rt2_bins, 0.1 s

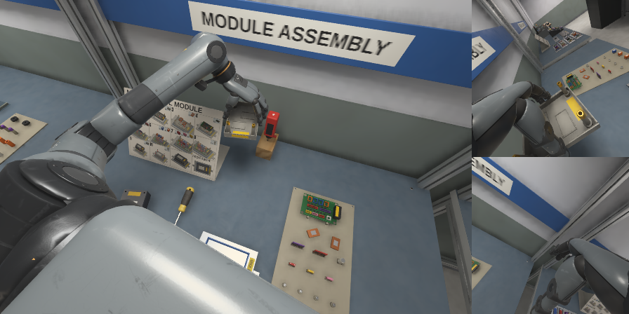R 470 -424 1428, -1 0 -100, 100 0 -1, 96, tips 17 -13 122, 29 106 123, 6 107 125, -18 107 121. L 541 239 1178, -5 -2 -100, -34 94 0, 94, tips 17 11 122, 28 -100 125, 6 -100 125, -17 -100 122. Base. Head 29 56. Camera 123 36 1649, 49 27 -83, 48 -88 0

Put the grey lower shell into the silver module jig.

0 128 128 128 128 128 128 0 128 128 128 128 128 128 128 128 128 128 128 128 128 128 128 128 128 128 44 128 128 128 128 128 128 128 128 128 128 128 128 128 128 128 128 128
